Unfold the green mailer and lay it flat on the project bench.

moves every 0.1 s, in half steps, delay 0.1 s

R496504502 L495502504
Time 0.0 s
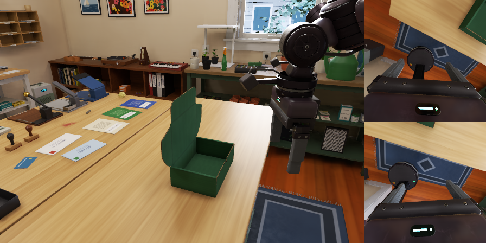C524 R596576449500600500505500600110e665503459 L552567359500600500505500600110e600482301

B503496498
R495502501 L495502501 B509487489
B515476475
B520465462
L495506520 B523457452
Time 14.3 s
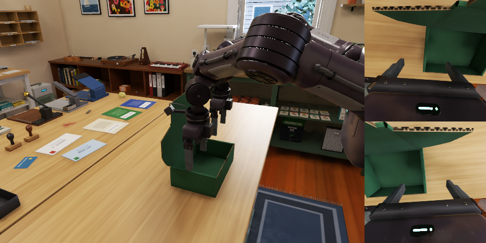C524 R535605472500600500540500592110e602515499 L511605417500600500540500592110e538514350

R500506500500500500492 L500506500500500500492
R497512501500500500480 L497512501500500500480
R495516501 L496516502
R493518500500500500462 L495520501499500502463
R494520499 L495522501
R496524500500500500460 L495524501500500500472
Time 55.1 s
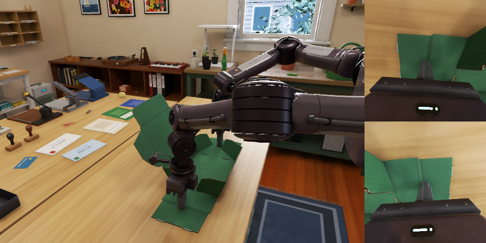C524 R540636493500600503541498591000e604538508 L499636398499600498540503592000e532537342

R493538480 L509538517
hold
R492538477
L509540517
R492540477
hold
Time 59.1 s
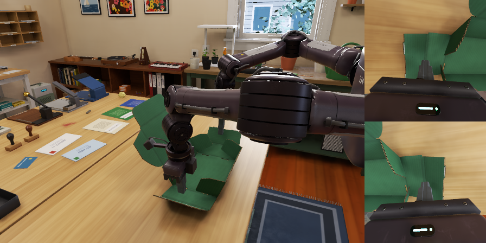C524 R540620492495599488540513591000e614532514 L499620398505599511540488591000e535531331

R508464509479500509500 L500466488521500491500
R509466512478500510520 L498468487522500490524
R512470516478500510500 L497472482522500490500
R512474519478500510517 L493474480522500490517
R511480520481500510500 L491478479521500491500
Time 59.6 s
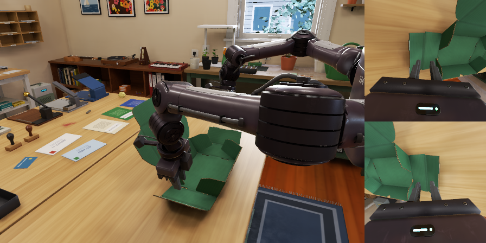C524 R542611495487595471538532587024e626532520 L498611395513595529538468587024e538532319

R511486520482500508510 L492484477519500490510
R511494518482500508500 L494492478518500492500
R509502517484500507504 L493500480515500495504
R508506514487500506500 L494508483512500495500
R506510513488500505503 L495512485512500495503
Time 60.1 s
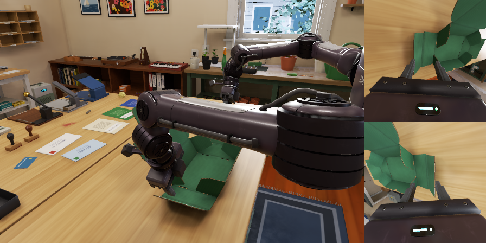C524 R545607501479586454534551579052e634535523 L495607389520586546535450579052e541534312

R507514511491500504500 L496512486510500494500
R507514508494500503500 L500512488507500495500
R504508505 L502510492
R504504500497500501500
hold
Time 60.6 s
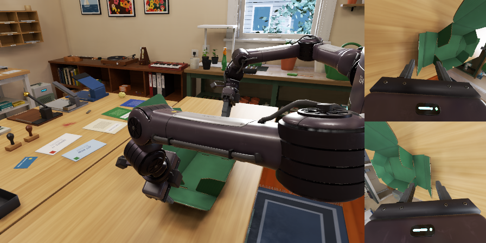C524 R546610504477582448533557575055e636538523 L494610386523582552533443575054e542537310

hold
hold
hold
L502500501
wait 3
R503508499499500502500 L502508497503500499500
R503514502496500502503 L500514496505500499503
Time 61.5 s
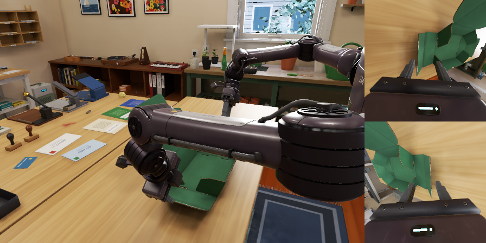C524 R546610504476582447533558575055e636538523 L494610387523582552533443575054e542537310

R504520505492500502500 L500520496508500498500
R502522504491500504496 L500524496509500496496
R502528501490500506500 L502528497512500495500
R501532498487500506500e494512499 L504532498513500494500
R503536499488500505500 L503534499512500495500e496512507
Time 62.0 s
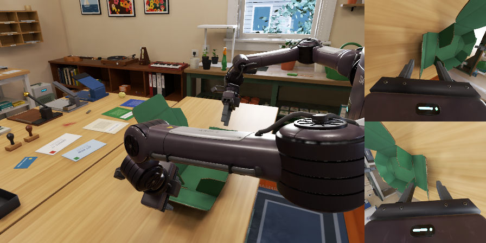C524 R546615504474577442531564571057e636541524 L494615386526577558531436570057e542541309

R500534496490500506493 L504534505511500497493
R496530486493500505500 L506530513508500498500
R493528480496500502493 L510530519504500498492
R492524474497500501500 L512526523503500499500
R492520474497502501497 L514522524503498499500
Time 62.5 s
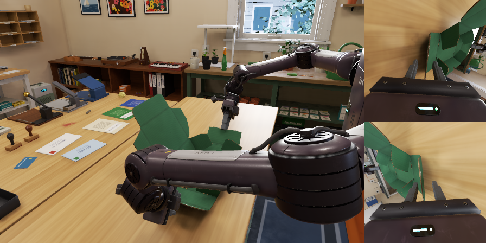C524 R545623503471571436528571565038e635546524 L495623388529571564529430565038e541545310

R492516477 L512516523
R495514481499500502500 L509512517
R497508489 L507506508
L503504502500500500503
hold
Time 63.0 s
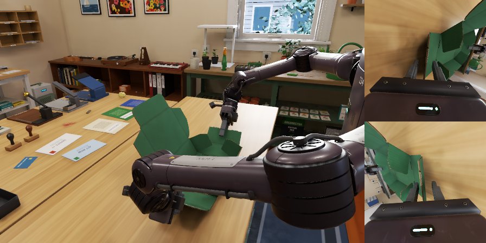C524 R543628497471569434528572564034e634549523 L497628394529570565528429564036e541548311

R503502499500500500493 L503500499502500501493
hold
L501500498500500500493
hold
R501500498500500500493 L502502501500500500493
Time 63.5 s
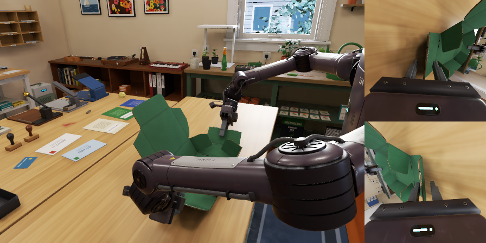C524 R543628497471569434528572564027e634549523 L497628393529570566528428564033e541548311

hold
R501500498500500500493 L503502499500500500493
hold
R503502499500500500495 L501500498
L501500498500500500493
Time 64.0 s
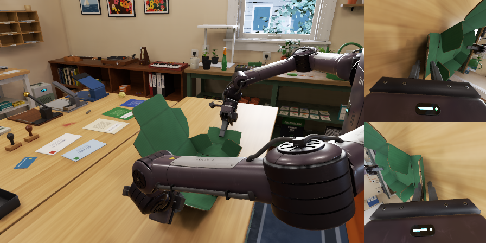C524 R543628497471569434528572564013e634549523 L497628394529570566528428564025e541549311

R503502499500500500497
L503502499500500500493
hold
L502500501500500500496
hold
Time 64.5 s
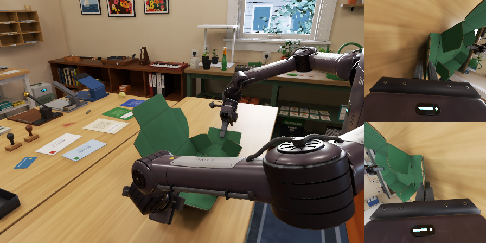C524 R543628497471569434528572564002e634549523 L497628393529570566528428564011e541548312

L503500499500500500497
hold
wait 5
L502502497
hold
hold
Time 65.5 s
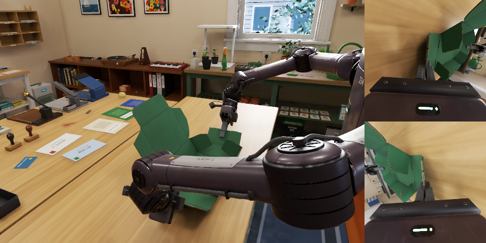C524 R543628497471569434528572563002e634549523 L497628394529570566528428564002e541549311

L501500498
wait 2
R502498501499500502500 L501500498502500501500
L501498498503500499500
R502498501496500502500 L501496498504500498500
R502498501495500504500 L501496498505500499500
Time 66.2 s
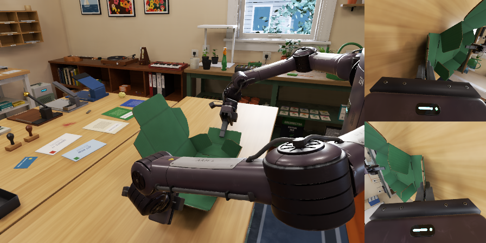C524 R543627497471569433528573563002e634549523 L497627394529569566528427563002e541549311

R502496501495500504500 L503496499506500497500
R503494499494500503500 L504496498506500497500
R503494499493500505500 L504496498506500497500
R503494499491500504500 L501494498509500496500
R503492499490500506500 L503492499512500495500
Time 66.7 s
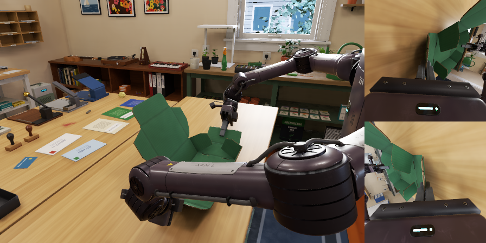C524 R543626497469563429525578557002e635551523 L497626393532563571525422558002e541550311

R501492498490500506500 L503492499512500495500
R502492497487500506500 L503492499513500494500
R500492496484500507500 L503492502513500494500
R501492498486500508500 L504492505515500495500
R500492496486500508500 L504492505516500493500
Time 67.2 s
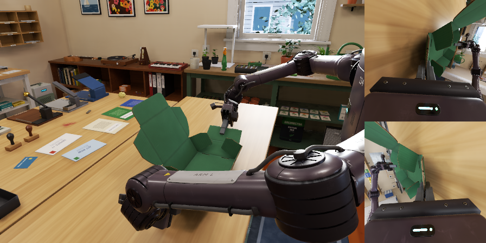C524 R542624497466552422521586547002e636553523 L497623394535553578521415548002e542552310

R501494494484500507500 L503494502516500493500
R500496496484500507500 L505494503516500493500
R500496496484500507500 L505496503516500493500
R501496494486500508500 L505496503515500495500
R500496493487500506500 L504496505515500495500
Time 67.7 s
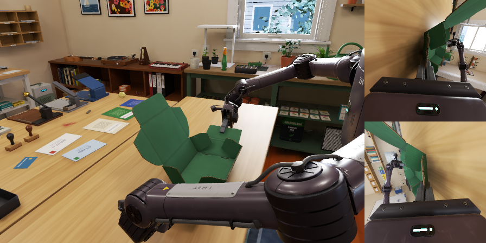C524 R542622496463538415515592535002e636557523 L498622395538539584515408535002e542556310

R501496494487500506500 L504498505513500494500
R501498494490500506500 L504498505512500495500
R500498496490500506500 L505498503509500496500
R500498493491500504500 L503498502509500496500
R500498493493500505500 L504500505509500496500
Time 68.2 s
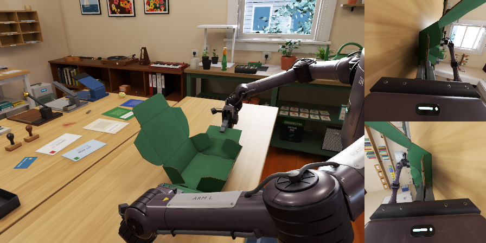C524 R542621495461527412511596525002e636561522 L498621396539528588511404526002e543560311

R499498495494500503500 L504498505506500497500
R500500496494500503500 L503500502505500499500
R500500496 L503498502505500499500
R500500496496500502500 L504498505505500499500
hold
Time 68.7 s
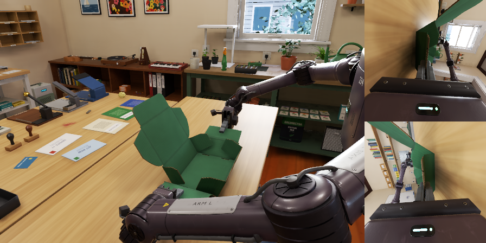C524 R541621494460522411509597521002e636563521 L498620396540522589509403520002e543563312

hold
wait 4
L503500502
hold
hold
hold
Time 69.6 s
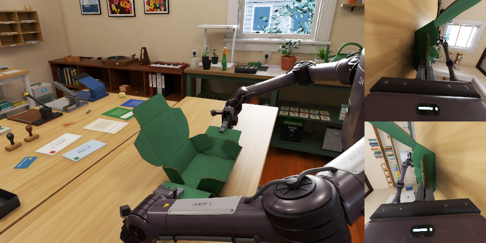C524 R541620494460521411508598520002e636564521 L499620397540521589509402519002e543563312

R503500499500500500500 L501502498498500499500
R502502501503500499500 L501502498497500501500
R503502502505500499500 L502502497496500502500
R503502502506500497500 L503502495494500503500
R503502502508500498500 L502502497492500502500
R503504502508500498515 L500504496491500504514
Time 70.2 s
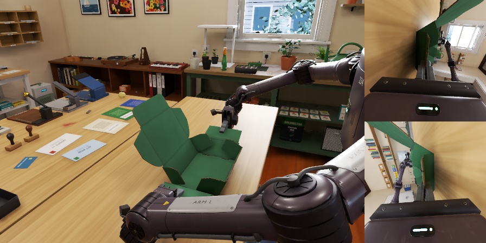C524 R542621494461525411510597523002e636562522 L499621396539525588510403523002e543562311

R503506502509500496504 L500506496491500504504
R502506504512500495509e496476502 L500504496490500506509
R502506504514500496500 L500506496487500506500
R503508506515500495540 L498508492485500505534
R509508517516500493540 L496508484484500507500
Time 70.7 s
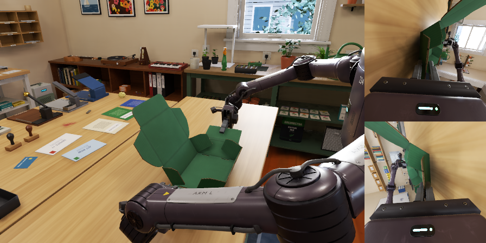C524 R542622495462534414514594531003e636558523 L498621396538534586514406531016e542558311

R515506527516500493540 L491504472484500507522
R520498537515500495500 L485496459485500505500
R523488543513500494516 L481488452487500506504
R521480540513500494500 L485482459487500506500e497460498
R516476528512500495500 L489478471487500506500
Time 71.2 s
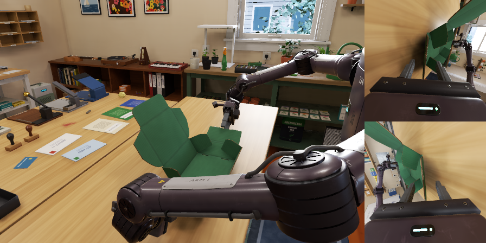C524 R546622504465549421520587545055e636551524 L494621387535549580520413545054e542551310

R510478515513500494500 L494478483487500506500
R505482507516500493500 L498482492485500505500
R502484504515500495500 L500484496485500505500
R502486501512500495500 L501484498488500505500
R502486501509500496500 L502488497490500506500
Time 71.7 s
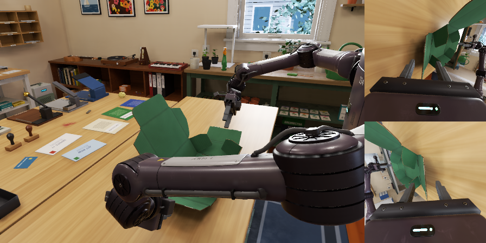C524 R548616508467560427524580555055e638544524 L492616382532560573524420555054e542543308

R504488500509498496500 L502490497491502504500
R504490500507500495500 L503492499494502503500
R501494498506500497500 L502492501494500503500
R501496498505500499500 L503492499494500503500
R504494498505500499500 L503494499496500502500
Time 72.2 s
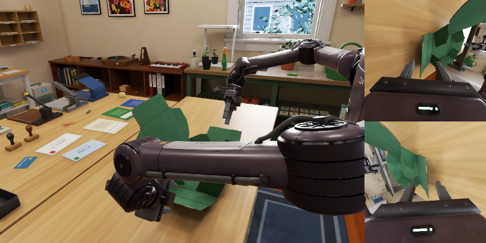C524 R548613509470568433527574562055e638541524 L492612382530568567527427562054e543540308

L503498499497500501500
hold
hold
hold
R504494493505496503500 L505494503498500503503
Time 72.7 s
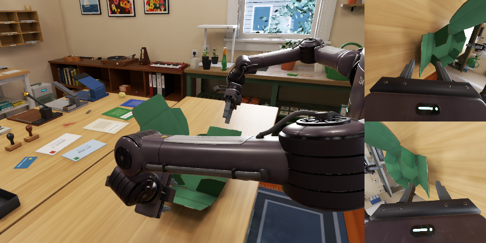C524 R548612509470570435528572564055e639540524 L492611382529570565528428564054e543539308

R506488485510492503503 L508488507495498504497
R509484484513490505500 L507486508493498505500
R509486484512490507500 L506486510493498505494
R507486483512490507500e507480500 L506486513493500505500
R507486483515490506495 L507488511492500507500
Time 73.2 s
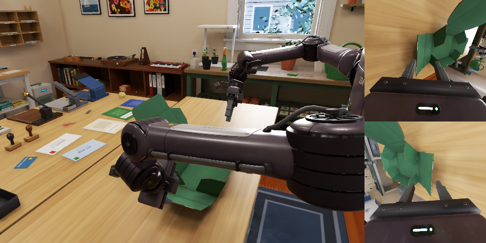C524 R549608505472574439520566572058e641538524 L493608384525574562530433568048e544537307

R508484482515490506500 L506486513492498507500
R510486478515490506493 L506486513492498507495
R509484477517488507500 L507486516492498507500
R509486477518486508496 L508486518491498508497
R507488476520486509500 L509488521489498507500
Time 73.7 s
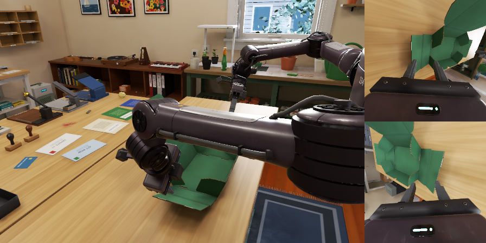C524 R551604501473580447509557582051e645534524 L494604388520580556533440573043e544535307

R507490472520486509500 L510488522489498507497
R508490470520484509500 L509488524488498509500e492476521
R509492468522484510497 L507492527488498509496
R507496465522480510507 L510496531487498511500
R506500462521478508500 L512500532485498510495
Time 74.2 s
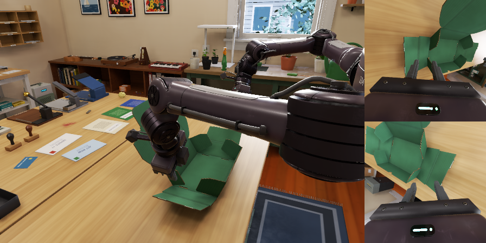C524 R553601492472588461490537592047e648532524 L496601395512588546536453581033e543531310

R505500459522476506500 L510500538487498511500
R504502456522474506500 L510500543489498512496
R504502456522474506500 L510502547488498514500
R505502455523474504503e465470489 L511504553486500513495
R504502454523474504500 L512504555486500513500
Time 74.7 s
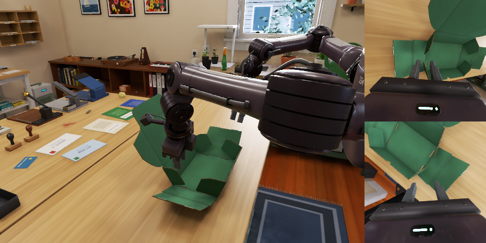C524 R554601481474593474466516593050e643529523 L498601407501594534539468587019e539527319

R502504453522472506494 L509504556488498514495
R501504450524472507500 L509508556488498514500e488478574
R500504447524474507493 L507510555488498514496
R499504446522474506500 L507508552488498514500
R499504446522474506500 L509510549487498511500
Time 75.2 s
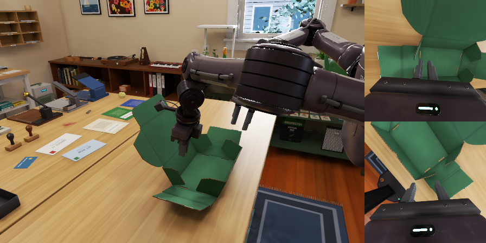C524 R554602467474596489443494582043e631521519 L500603423489597522540484590010e535523338

R499504446522474506500 L505510547490498510500
R497504445520476505500 L501514542492500509497
R494506446519478504500e442470453 L503518539493500508500
R492512447520478502500 L501522538496500507500
R487520442518478501503 L501526535497500505500
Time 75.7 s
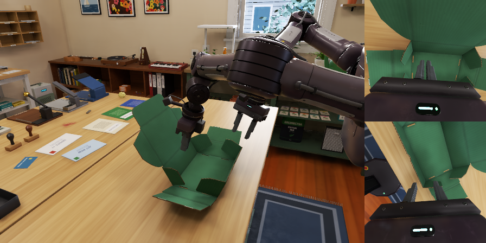C524 R552603453471596502426477563043e616514509 L501606436480597513540496591005e535523356

R484526435516478500497 L502528533498500503497
R486534436517480498500 L499528530498500503500e509508544
R486540444516482500500 L497528521498500503500
R492542461513484501500 L495526513498500503500
R499540478510488499500e471508462 L495526509
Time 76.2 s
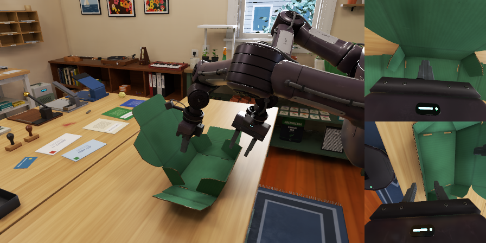C524 R548612437470595511416469543040e597514491 L500614444478597511540499592000e537526368

R497540494505492499497 L493524508
R492542502502496501494 L494524506499500502500
R488544505 L494524506
R487544506 L494524506
R484546507 L496524502
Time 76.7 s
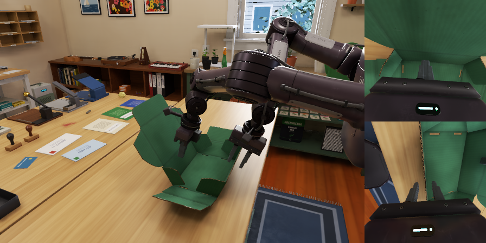C524 R546622436470594513413467538034e590519485 L498620446476597510540501592000e537530372

R483544509 L496522500
R491528504e495508497 L498514499
R499510502500500500503
hold
hold
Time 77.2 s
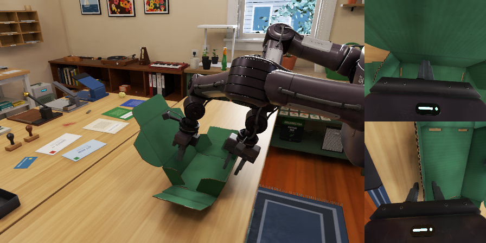C524 R542630438470595513413468538034e588524484 L497624446477597510540500592000e537533373

hold
R500502500500500500503
R501502498500500500495
R503500499
R503500499
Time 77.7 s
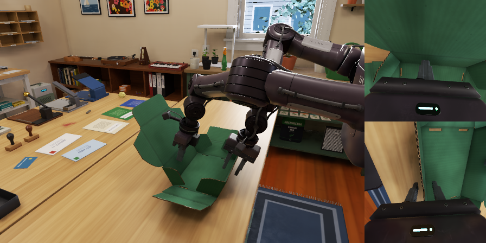C524 R542630438470595513413468538037e588524484 L497624446476597510540500592000e537533373

R503500499502500501506
R503502499
L501502498
hold
hold
hold
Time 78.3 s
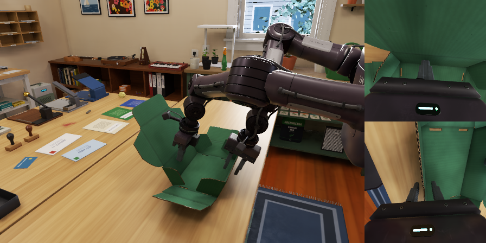C524 R542630438470594514413467538032e588524483 L496624446476597510540500592000e537533373

L501502498
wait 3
R503502499499500502468
hold
hold
R500500500
hold
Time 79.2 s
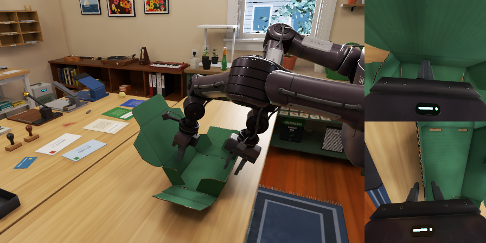C524 R542630438469594513414467538032e588524484 L496624446476597510540500592000e537533373

hold
hold
R503502499
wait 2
L496506502
L488510505502500501500
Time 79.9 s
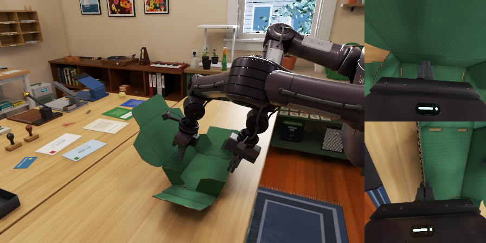C524 R542630438469594513414466538003e588524484 L496624446476597510540500592000e537533373

L491510504
L494508503
L496506502501500503500
L496506502
L494508503
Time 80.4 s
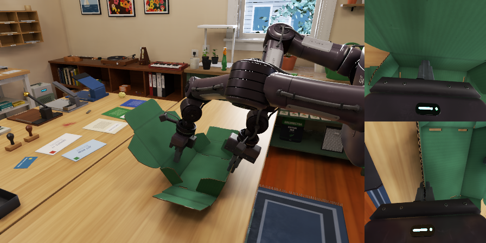C524 R542630438469594513414467538003e588524484 L494626447476596511540500592000e538535375

L491510504501500503500
L491510504
L491510504501500503500
L492512502501500503500
L494514503501500503500
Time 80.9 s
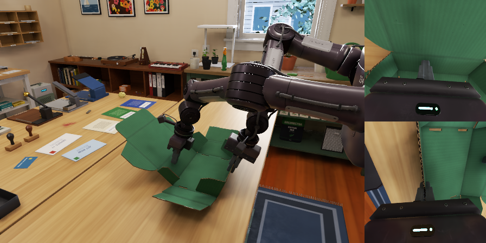C524 R542630438469594513414466538003e588524484 L491628449474596511540500592000e538537377

L492516502502500504500
L492516502
L496516500501500503500
L497514501501500503500
L498512499501500503500
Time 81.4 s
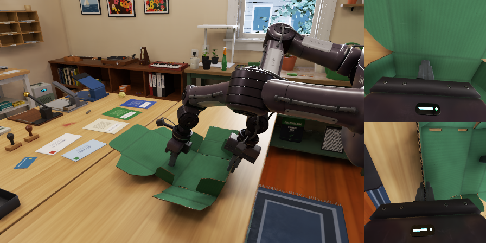C524 R542630438469594513414466538003e588524484 L488632450471595512540500592000e538540378

L496510500
L497508501501500503500
L500508500
L502510501502500501500
L500508500
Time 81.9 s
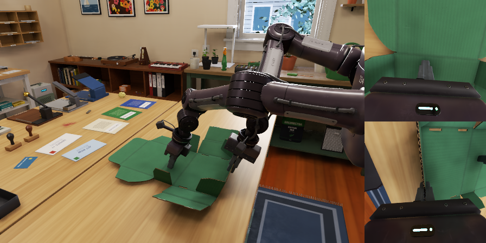C524 R542630438469594513414466538003e588524484 L487634450469594513540501591000e538542378

L500506500
L501506498
hold
hold
L506492497497506501500
L510478494494512499507
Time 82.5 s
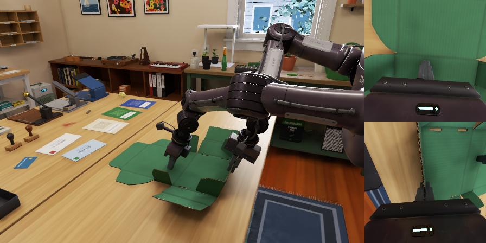C524 R542630438469594513414466538003e588524484 L487635450469594514540500591000e538542378

L511468493495514497500
L512466491493516496508
L513466489493518496500
L515468490492518498510
L515472490490520497500
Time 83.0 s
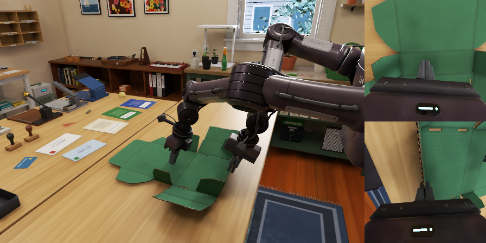C524 R542630438469594513414467538003e588524484 L489628449473596512551504586000e538536376

R503500499 L512474491491522495507
R504500498498500499500 L512476491493524496500
L513476489492526498507
R503500499497500501500 L513476489492528498500
R503498499 L513476489493530496507
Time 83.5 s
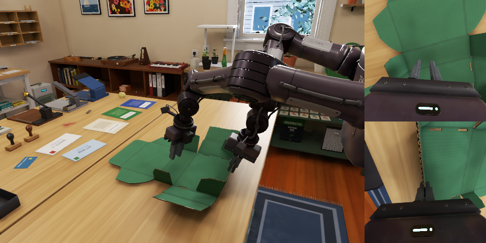C524 R542630438470594513414467538003e588524484 L493620446479597510570508571024e538530375

R502498501496500502500 L512476486493532496500
R502498501496502502500 L511476485492532498508
R502498501495502501500 L511478485490534497500
R503496499495500501500 L511480485490534497508
R504496500494500503500 L511484485492534498500
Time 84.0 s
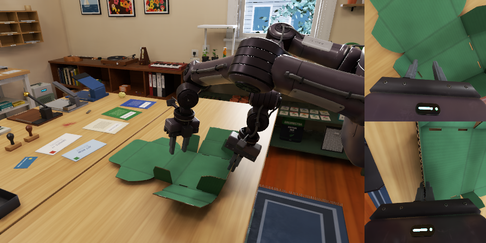C524 R543629438469594510414467539003e590524487 L495613443485599508589510545039e539524373

R503496499494500503500 L510488483491534495508
R502496501494500503500 L508492482491534495500
R502496501494500503500 L507496483492534498513
R503494502495500501500 L506500482493532496500
R503494502495500501500 L504500481496532495511
